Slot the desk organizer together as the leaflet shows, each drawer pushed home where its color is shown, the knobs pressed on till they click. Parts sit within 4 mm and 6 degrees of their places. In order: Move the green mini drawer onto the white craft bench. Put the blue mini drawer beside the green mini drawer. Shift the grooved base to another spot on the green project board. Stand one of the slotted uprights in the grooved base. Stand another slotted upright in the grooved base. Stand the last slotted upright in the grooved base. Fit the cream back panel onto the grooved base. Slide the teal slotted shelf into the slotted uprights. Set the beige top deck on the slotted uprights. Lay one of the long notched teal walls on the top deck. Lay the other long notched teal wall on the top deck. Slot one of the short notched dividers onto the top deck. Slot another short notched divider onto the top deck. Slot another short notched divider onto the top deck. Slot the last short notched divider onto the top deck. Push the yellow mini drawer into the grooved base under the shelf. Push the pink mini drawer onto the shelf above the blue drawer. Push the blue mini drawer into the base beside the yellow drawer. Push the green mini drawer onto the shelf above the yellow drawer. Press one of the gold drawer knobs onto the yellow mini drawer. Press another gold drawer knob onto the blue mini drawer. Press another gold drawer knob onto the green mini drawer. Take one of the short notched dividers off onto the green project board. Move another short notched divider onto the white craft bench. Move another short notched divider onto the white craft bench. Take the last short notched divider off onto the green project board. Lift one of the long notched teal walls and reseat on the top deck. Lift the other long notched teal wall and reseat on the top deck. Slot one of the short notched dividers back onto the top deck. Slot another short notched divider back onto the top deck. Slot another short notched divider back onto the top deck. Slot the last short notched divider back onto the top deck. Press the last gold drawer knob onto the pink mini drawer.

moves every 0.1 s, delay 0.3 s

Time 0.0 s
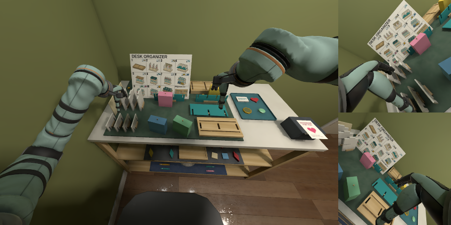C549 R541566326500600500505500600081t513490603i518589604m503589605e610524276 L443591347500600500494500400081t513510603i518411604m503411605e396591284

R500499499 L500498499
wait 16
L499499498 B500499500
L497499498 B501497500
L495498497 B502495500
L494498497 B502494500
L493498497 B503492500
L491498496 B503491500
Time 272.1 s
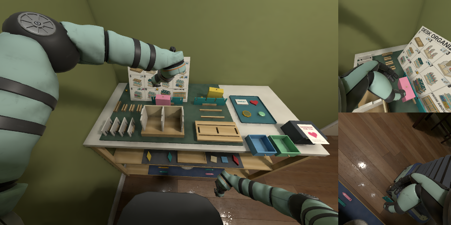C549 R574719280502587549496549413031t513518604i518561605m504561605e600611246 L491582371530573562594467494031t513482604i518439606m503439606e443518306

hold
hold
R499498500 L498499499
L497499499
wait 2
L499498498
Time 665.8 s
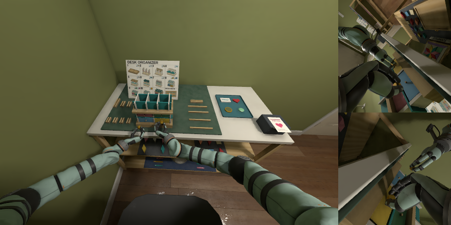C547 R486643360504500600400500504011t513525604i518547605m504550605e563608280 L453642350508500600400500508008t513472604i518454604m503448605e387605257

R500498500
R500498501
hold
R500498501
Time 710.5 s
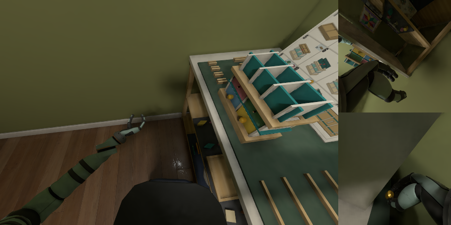C559 R687597313510596526515473595007t511530603i518555605m503543603e629563229 L455629321510494599401499510036t512485605i518437605m503437605e389608222

R498491483
R498491481501499499500
R498490480e502494480
R498490478500499500500e502493480
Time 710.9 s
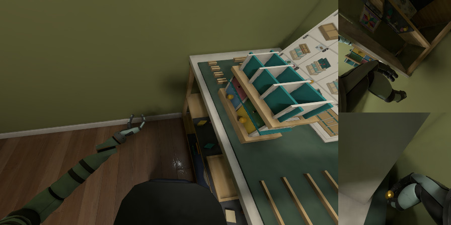C559 R687593308510596527514472595007t511530603i517555605m503543604e630562224 L455629321510494599401499510036t512485605i518437605m503437605e389608222

R498490476500498500500e500496479
R498490474501498500500e500498478
R498487471501498500500m501500500e498498475
R497487467500498500500
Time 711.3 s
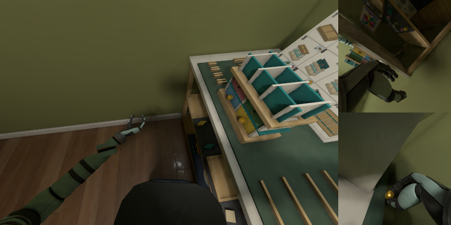C559 R687590300511595528512471595006t511530603i517555605m503542604e631560215 L455629322510494599401499510036t512485605i518437605m503437605e390608222

R497486465500498500500
R498485464500497500500
R499486464501497500500
R498486464
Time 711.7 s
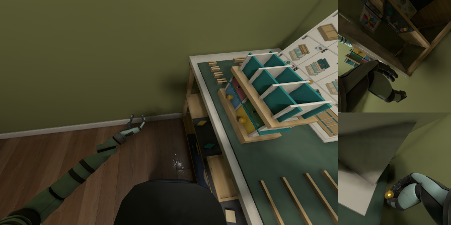C559 R686586287510595529510470595006t511530603i517554605m504543604e630559203 L455629322510494599401499510036t512485605i518437605m503437605e389608222

R495485465500499500500
R493484466
R490483467500499500500
R488483468
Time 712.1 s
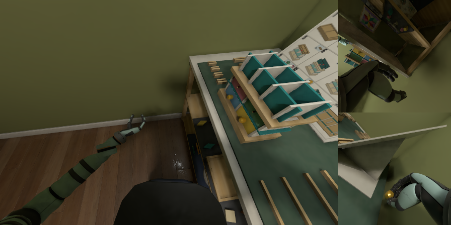C559 R685580271510595530507469595006t511530603i517554605m504543604e627559192 L455629322510494599401499510036t512485605i518437605m503437605e389608222

R488483469t504517494m499501501
R488485472
R489487477
R492489483
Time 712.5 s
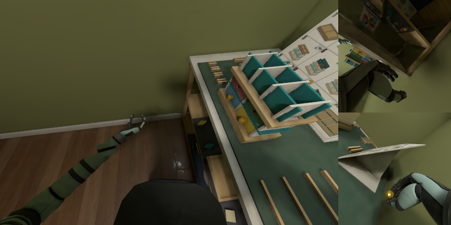C559 R681573257511595531506469595006t511530603i517554605m504543604e623559181 L455629322510494599401499510036t512485605i518437605m503437605e390608222

R494492488
R496495493
R498497496
hold
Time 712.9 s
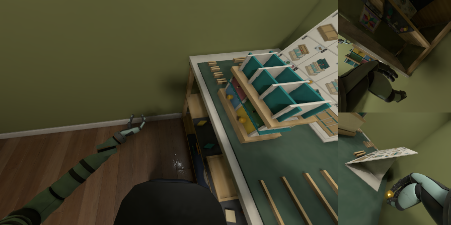C559 R677568249510595531506469595007t511530604i517555605m503543605e619557173 L455629322510494599401499510036t512485605i518437605m503437605e390608223

hold
R499499499
Re500497499 L499497499
L499495499
R499499500e500496499 L499492500501500500500e504496498
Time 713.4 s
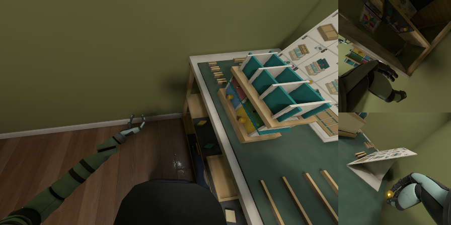C559 R676567247510595530506469595007t511530604i517555605m503543605e618557172 L455629322510494599401499510036t512485605i518437605m503437605e390608223

Re501496498 L500490500e506493498
Re500495498 L500488499e505489498
Re500495498 L499487498e503488498
Re500494498 L499484499e503485499
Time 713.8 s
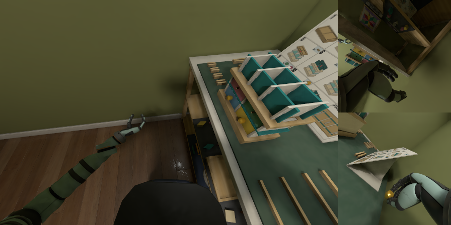C558 R676569249510595530506469595007t511530604i517555605m503543605e618558172 L455629323510493599401499510036t512485605i518437605m503437605e390609223

Rt503516494m501496497e500494498 L499484500e503484499
R499499499e500493498 L499482500e504482499
Re499492498 L500480499e504481499
Re499491498 L500480499e504479499
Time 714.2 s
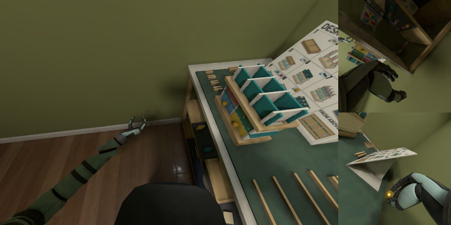C556 R676578253510595531506469595007t511530604i517554605m503543605e618564176 L456631328510493599401499510036t512485605i518437605m503437605e392612227

Rt502511496i500486496m500501501e499491498 L499479499e503479499
Ri500487496m500502501e499492499 L499478499e502479499
Re499492500 L499478499e502479499
Re498491500 L499478500e503479499
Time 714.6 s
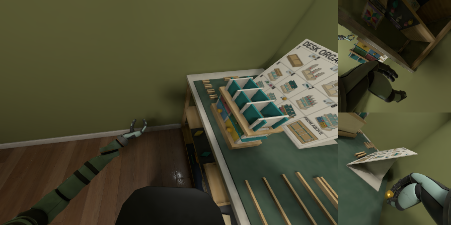C553 R677589259510595531506469595006t512530604i517554605m504541603e618571181 L456634334510493599401499510036t512485605i518437605m503437605e394614233

Re498491500 L499478499e503479499
Re498491500 L499478499e502479499
Re498491501 L499479499e502480499
R499497499e497492501 L499479499e503480499
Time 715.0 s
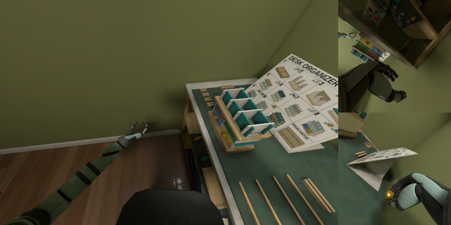C551 R677600264510595531506469595007t511529604i518554605m504543604e617579186 L457635340510493599401499510036t512485605i518437605m503437605e395616238

Re497491502 L499480499e504480499
Re497490502 L499482500e504480499
Re497491502 L499484500e505481499
Re497492502 L499486499e504484499
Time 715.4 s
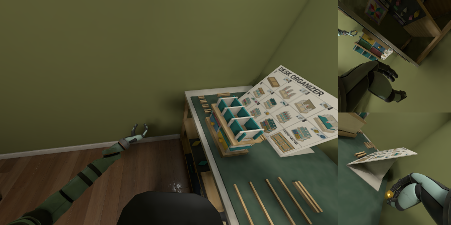C548 R677610269510595531506469595007t511529604i518554605m504543604e617585191 L457636345511493599401499511036t512485605i518437605m503437605e396617242

Re498494502 L499487499e502487499
R498497500t504511497e499495501 L499490500e501490499
Re499496501 L499491500e501493500
L499493500e501495499
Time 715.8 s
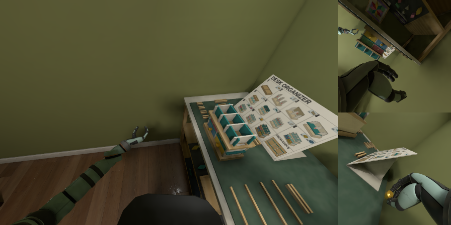C546 R678620273510595530506469595006t511529604i518554605m504543604e615591196 L457639349511493599401499511036t512485605i518437605m503437605e398619246

R499497499 Le501497499
hold
hold
hold
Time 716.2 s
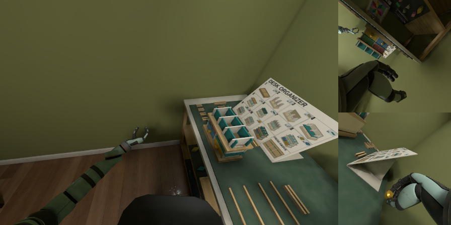C546 R678623274510595530506469595007t512529604i518554605m504543604e615592198 L457640350511493599401499511036t512485605i518437605m503437605e399619247

Rt502512495m499501501 B500501498
B500504492
Rt502511496i499488496m500498499 B500508484
L498498499 B500511477
B500515471
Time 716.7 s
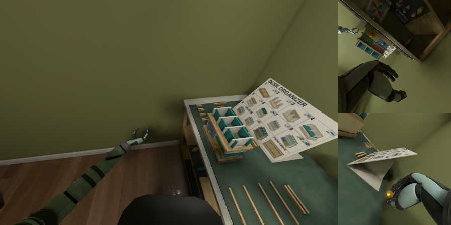C546 R677623274510595530506469595007t512529604i518554605m504543604e615592198 L457640350511493599401499511036t512485605i518437605m503437605e399618247

Rm500501500 B500519464
B500522456
B500525450
B501528445
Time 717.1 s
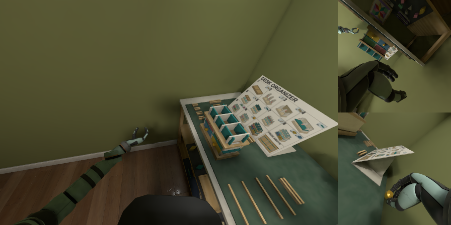C546 R677623274510595530506469595007t512529604i517554605m504542604e614592198 L457640350511493599401499511036t512485605i518437605m503437605e399618247

B501530440
B501532435
B501535430
R499498500 B501538426
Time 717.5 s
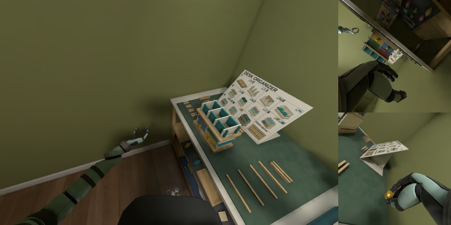C546 R677623274510595530506469595007t512529604i517554605m504543604e614592198 L457640350511493599401499511036t512485605i518437605m503437605e399618247

B502539424
B502540421
B502541419
B502541418
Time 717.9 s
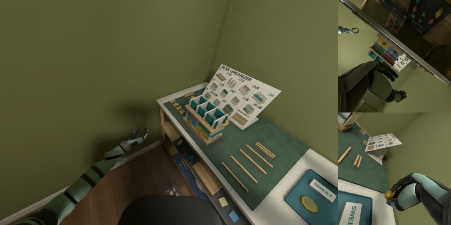C546 R677623274510595530506469595007t512529604i517554605m504543604e614592198 L457640350511493599401498511036t512485605i518437605m503437605e399618247

B502541418
B502542417
B502541418
B502540420
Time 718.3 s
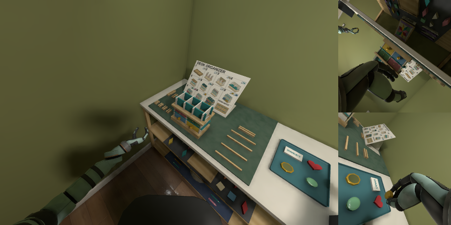C546 R678623274510595531506469595007t512529604i517554605m504543604e615592198 L457640350511493599401499511036t512485605i518437605m503437605e399618247

B502540422
B501538425
B501536428
B501534432
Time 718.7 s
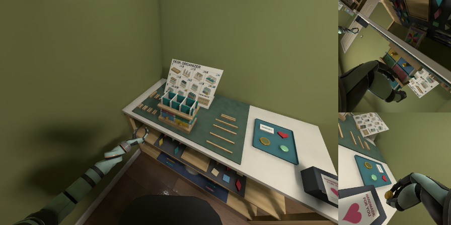C546 R678623274510595531506469595007t512529604i517554605m504543604e615592199 L457640350511493599401499511036t512485605i518437605m503437605e399618247

B501532437
B501530442
B501527447
B501523453
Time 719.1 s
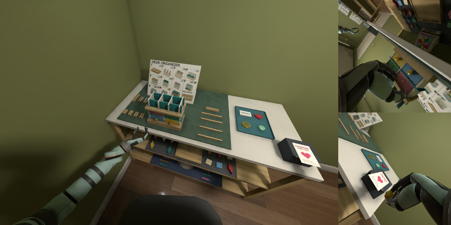C546 R678623274510595531506469595007t512529604i517554605m504543604e615592198 L458640350511493599401499511036t512485605i518437605m503437605e400618247

B500520459
B500517466
B500514473
B500510480
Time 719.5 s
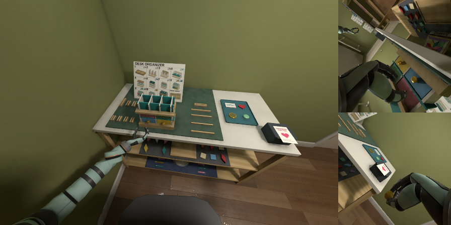C546 R678622274510595531506469595007t512529604i517554605m504543604e616592198 L458640350511493599401499511036t512485605i518437605m503437605e400618247

B500506488
B500503495
hold
hold
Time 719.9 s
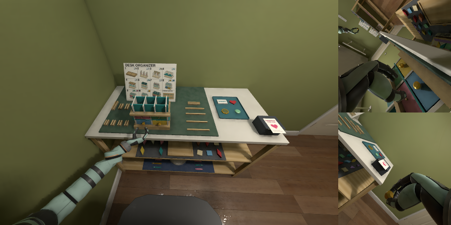C546 R678623274510595531506469595007t512529604i517554605m504543604e615592198 L458640350511493599401499511036t512485605i518437605m503437605e400618247

hold
hold
hold
R494498502499500500500
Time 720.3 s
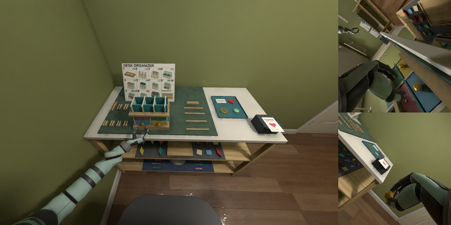C546 R678623274510595530506469595007t512529604i517554605m504543604e615592198 L457640350511493599401499511036t512485605i518437605m503437605e399618247

R489499505497499500500
R481501508495499499500 L498498499
R473502511494498499500t501512496i500487496m500500501
R463503515491497499500t502514495i500485495 L498498500
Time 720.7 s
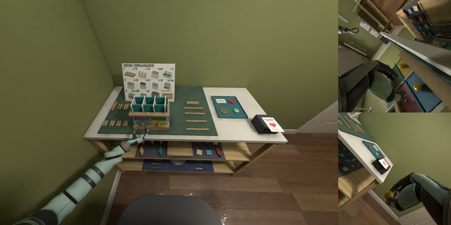C546 R677623275510595530506470595007t512529604i517554605m504543604e615592198 L457640350511493599401499511036t512485605i518437605m503437605e399618247

R456504520489497499500t502516494i499484494m500499500 L498497500
R453506522489497499500t503517493m500496497 L497497500
R453506522489497499500t504518494i499484494m500496498e507493506 L497497499
R452505522489496498500e509494512 L497497499
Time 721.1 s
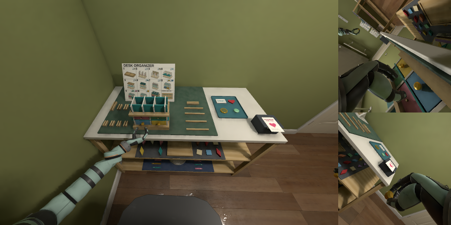C546 R666625280511597520503480598007t511529603i518553605m504543604e614590195 L457640350511493599401499511036t512485605i518437605m503437605e399618247

R451503523490496497500e511493517 L497497500
R451501524491495496500e512494522 L497496500
R451501523492494495500t505517493m501500500e511497527 L497496499
R450501523492493494500t505516494i497484494m500498499e509499532 L497496499
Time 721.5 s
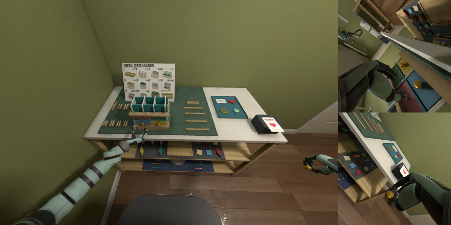C546 R645628289513599503498497600004t510530603i519553605m503540603e618587197 L456639350511493599401499511036t512485605i518437605m503437605e398618246

R449501522493493493500e507502537 L496495499
R450501521495493492500t506516493m500499499e504506538 L496494499
R450502521497492492500e500511540 L496495498
R449500519498490492500e495514540 L495493498
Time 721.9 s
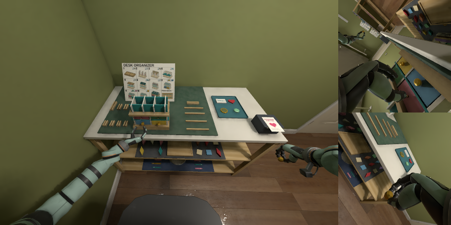C546 R624630300521597491490511599003t510531603i520553605m504540603e623585208 L455638350511493599401499510036t512485605i518437605m503437605e397617246

R448499517499489491500e489518540 L495493499
R449498516501489490500e485521539 L495493499
R450497515502489490500e481522537 L495493498
R452498513504489491500t506515494i498483493m500498499 L495493498
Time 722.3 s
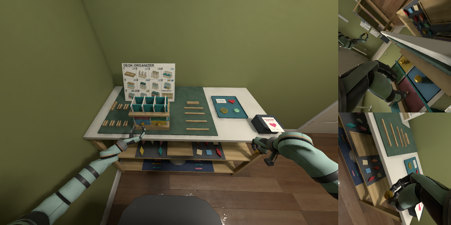C546 R603631309535593489480519596003t510531603i519553605m504540602e623590226 L454636349511494599401499510036t512485605i518437605m503437605e395616245

R454498511505488491500 L495493499
R456499510506488491500 L495494499
R459500510507488492500t501509497i500495499m500499501 L496494499
R460500511507488492500t500509497i500495499m500499500 L496495499
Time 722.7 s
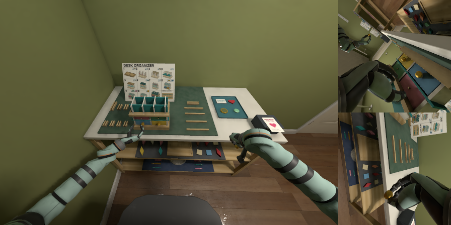C546 R582631317551586498468521592003t511531603i518553605m504540602e615599242 L452633349511493599401499510036t512485605i518437605m503437605e393614245

R502499499500501500500t499496504i501503503m500502503 L500499499
R520498493t499497503i500501502 L502500499
Rt499499502i500499501
R501499498500500501500t499502500i500495500m500501500
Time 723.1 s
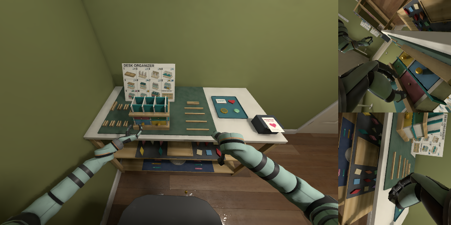C546 R564631323561577516454518587000t514538601i517545603m504539603e605607253 L450632349511493599401499511036t512485605i518437605m503437605e391613245

Rt500501500i500497500m500500499
Rt500509496i500494497m500497498
Rt501516493i499489495m500495497
Rt502519491i499488494m500494497
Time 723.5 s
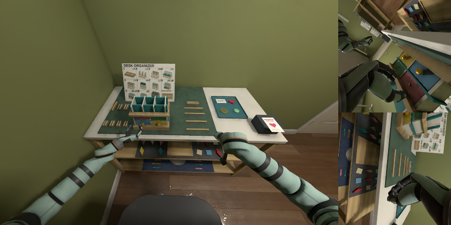C546 R568631322559580511458519589000t513536604i518546606m504541605e607605250 L450632349511493599401499511036t512485605i518437605m503437605e391614245

hold
hold
Rm501496498
hold
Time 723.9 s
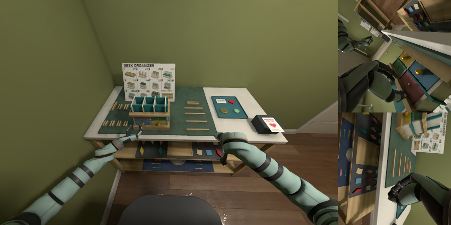C546 R568631321559580511458519589000t513539603i518544605m503540604e607605250 L450632349511493599401499511036t512485605i518437605m503437605e392614245

hold
hold
hold
Rt502514493
